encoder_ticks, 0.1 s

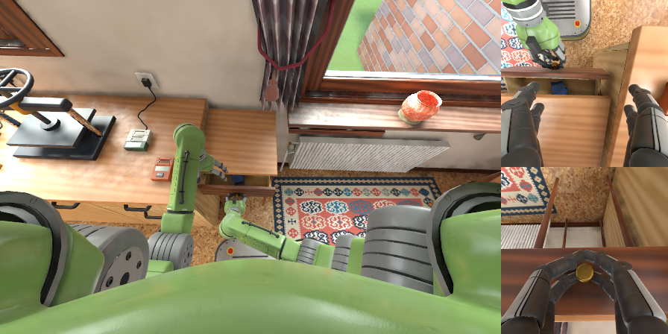R joints -65 -7 6 74 116 73 155, 372 62 654, 67 -3 -75, 4 100 0, 0, tips 18 -6 145, 18 4 146, -18 13 145, -18 -13 145. L joints -5 -36 73 71 52 -137 -36, 410 171 860, 0 0 -100, 6 100 0, 126, tips 18 74 147, 18 -74 146, -18 -74 146, -18 74 147. Torso joints 717. Base. Camera 94 0 1544, 45 -1 -89, -2 -100 0
1309,1970,2115,2885,3363,2881,3810,0,18,-6,145,18,4,146,-18,13,145,-18,-13,145,1994,1633,2879,2856,2641,484,1634,126,18,74,147,18,-74,146,-18,-74,146,-18,74,147,717,0,0,2048

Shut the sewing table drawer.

1342,1985,2113,2871,3370,2853,3797,0,18,13,134,18,-24,127,-18,-15,130,-18,14,130,1994,1634,2879,2855,2642,484,1634,126,18,74,147,18,-74,146,-18,-74,146,-18,74,146,717,0,0,2048
